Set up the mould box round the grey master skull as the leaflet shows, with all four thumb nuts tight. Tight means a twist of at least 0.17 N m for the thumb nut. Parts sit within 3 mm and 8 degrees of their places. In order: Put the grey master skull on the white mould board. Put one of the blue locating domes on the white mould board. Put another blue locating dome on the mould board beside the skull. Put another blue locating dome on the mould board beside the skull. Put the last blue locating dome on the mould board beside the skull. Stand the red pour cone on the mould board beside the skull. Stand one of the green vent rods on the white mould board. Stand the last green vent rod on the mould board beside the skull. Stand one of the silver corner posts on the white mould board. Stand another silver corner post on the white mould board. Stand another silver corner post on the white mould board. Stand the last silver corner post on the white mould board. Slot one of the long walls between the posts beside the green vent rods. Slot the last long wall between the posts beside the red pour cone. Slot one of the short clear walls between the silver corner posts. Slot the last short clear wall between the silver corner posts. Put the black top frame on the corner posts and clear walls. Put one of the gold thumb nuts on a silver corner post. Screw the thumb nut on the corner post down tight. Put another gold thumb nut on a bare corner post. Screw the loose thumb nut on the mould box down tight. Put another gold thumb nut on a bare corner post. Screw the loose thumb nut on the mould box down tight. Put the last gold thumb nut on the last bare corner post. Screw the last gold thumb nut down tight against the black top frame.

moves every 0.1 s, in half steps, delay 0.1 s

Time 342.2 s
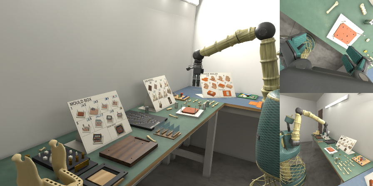C513 R614583718500600500521500598112e696479643

hold
R500496500
R500488500e500488500
R500476498e500474500
R500464498e500462500
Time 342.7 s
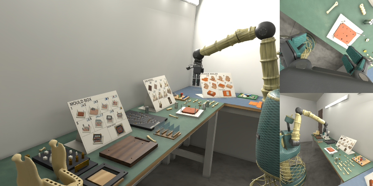C513 R614581718500600500521500598112e696478643

R500454498e500458500
R500446500e502456498
R500450500e502458498
R500456498e502460500
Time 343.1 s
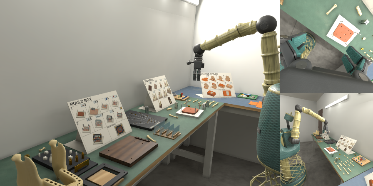C513 R614569718499600500521500598112e697467643

R500458498e500460500
R500460500e500460500
R500462500e500460500
R500460500e500460500
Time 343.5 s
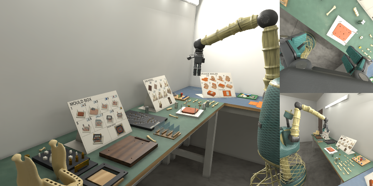C513 R614561718499600500521500598112e697460643

R500462498e500460500
R500462498e500460500
R502462498e500460500
R500458500e500460500
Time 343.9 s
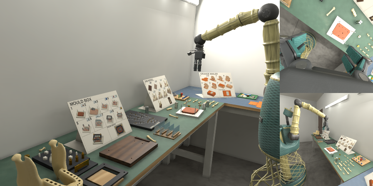C513 R614553718500600500521500598112e697452643

R500456500e500460500
R500462500e500460500
R500462498e500460500
R500462498e500460500
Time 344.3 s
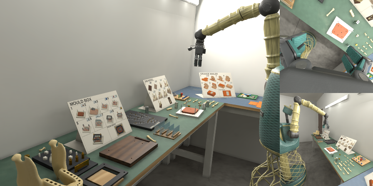C513 R614543718499600500521500598112e697441643

R500468500e496460502
R500480500e496470502
hold
hold
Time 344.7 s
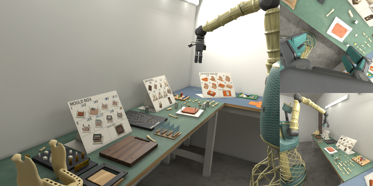C513 R614538718500600500521500598112e696435643

hold
hold
hold
hold
B500500496
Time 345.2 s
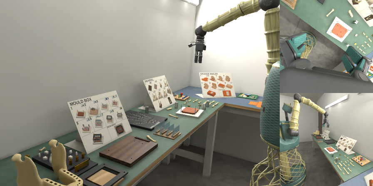C513 R614538718500600500521500598112e696435643

B500500489
B500500481
B500500473
R504500500 B500500467
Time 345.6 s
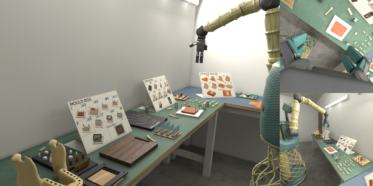C513 R618538722500600500524500597112e698435644

B500500460
R502498500 B500500453
B500500447
B500500442
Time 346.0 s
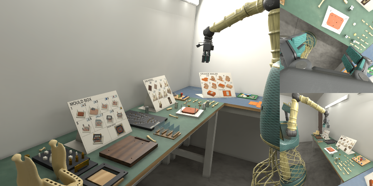C513 R636538735500600500535500594112e706435648

R502500500 B500500436
B500500432
R502498500 B500500428
B500500424
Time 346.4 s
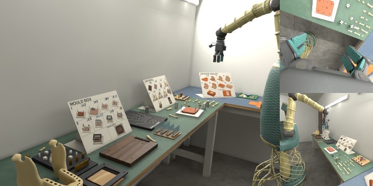C513 R667538751500600500552500585112e719435652

B500500421
B500500419
B500500418
B500500417
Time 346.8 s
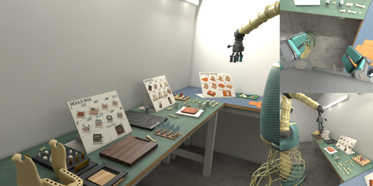C513 R710538762499600500571500570112e737435653

B500500417
B500500418
B500500419
B500500421
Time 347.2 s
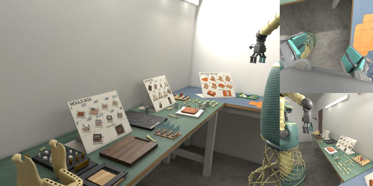C513 R761538761499600500588500548112e759435649

B500500422
B500500426
B500500431
B500500435
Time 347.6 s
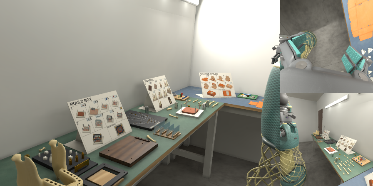C513 R798538752499600500596500528112e770435643

B500500439
B500500444
R498500500 B500500450
B500500456
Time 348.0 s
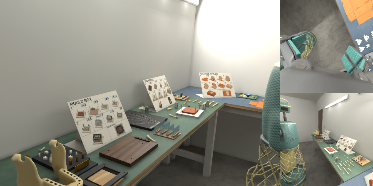C513 R828538737500600500599500510112e781435636

B500500463
B500500471
R496500502 B500500478
B500500485
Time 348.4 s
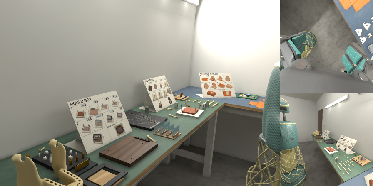C513 R847538724500600501600500498112e788435629

R496498502 B500500492
B503500498
B510500500
B520500501
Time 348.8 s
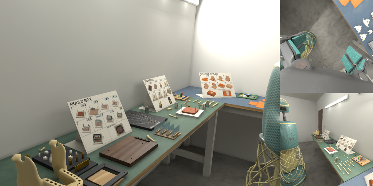C513 R849538722500600501600500496112e788435629

B530500501
B539500500
B548500500
B555500500
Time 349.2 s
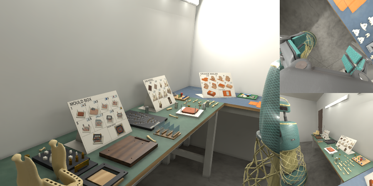C513 R849538734500600501600500496112e789435641

B561500500
B565500501
B567500501
B568500500
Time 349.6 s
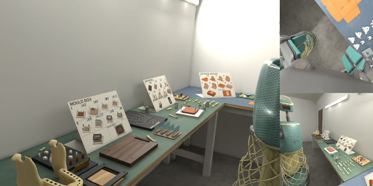C513 R850538760500600501600500496112e789435667

B566500500
B564500500
B559500500
B554500500
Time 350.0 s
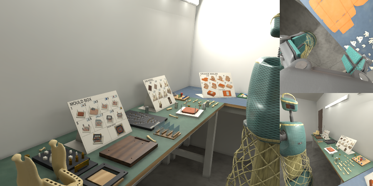C513 R851538793500600500600500496112e791435702

B546500501
B537500501
B529500500
B519500500
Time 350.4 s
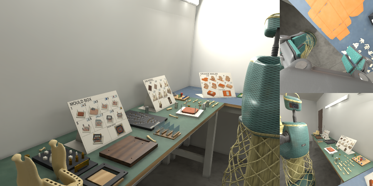C513 R852538810500600500600500496112e791435716

hold
B501500504
B500500513
B500500523
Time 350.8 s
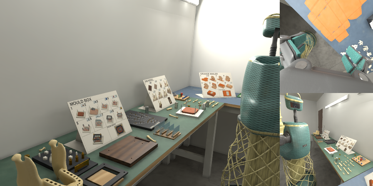C513 R851538815500600500600500496112e791435722

R496504508 B499500533
R496502504 B499500542
B500500550
R496496498 B500500557
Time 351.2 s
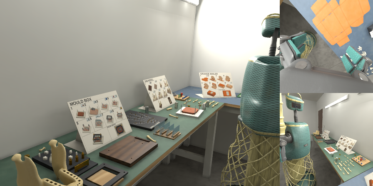C513 R834538828500600500600500508112e784435729

B499500565
B500500570
R498500500 B500500575
B500500578
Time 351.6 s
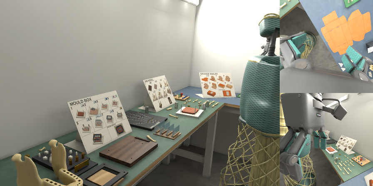C513 R801538844500600500596500528112e771435737

B500500579
R498498498 B500500580
B500500579
B500500578
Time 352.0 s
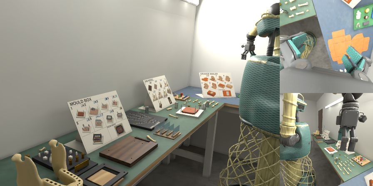C513 R764538854500600500588500547112e759435743

B500500575
B500500569
B500500563
B500500557
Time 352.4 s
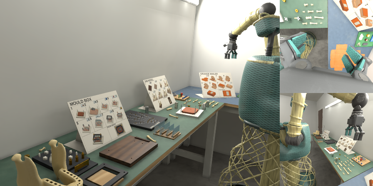C513 R722538855500600500575500566112e743435746

R502500500 B500500550
R502500500 B500500541
B500500532
B500500522
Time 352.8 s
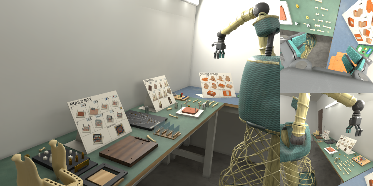C513 R694538851500600500564500577112e732435746

R504498500 B500500512
hold
R504500500
hold
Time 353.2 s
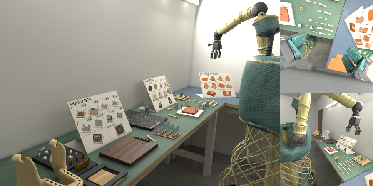C513 R687538849500600500561500580112e729435746

hold
hold
R484512506500504500460
R468528514500510500460
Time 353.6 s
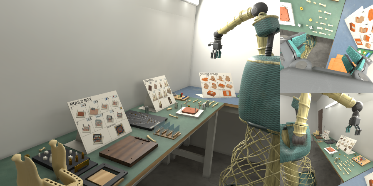C513 R687538849499600500561500579112e730435746

R450544524500518500461
R438556530500522500500
R430564534500528500500
R424566536500532500500
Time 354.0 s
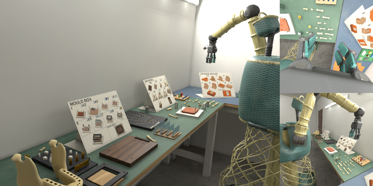C513 R676549855500600500572500570069e718439753

R422568536502534500500
R422570538502536500500e408554539
R422570538500536502500e412558539
R420570536500538502500
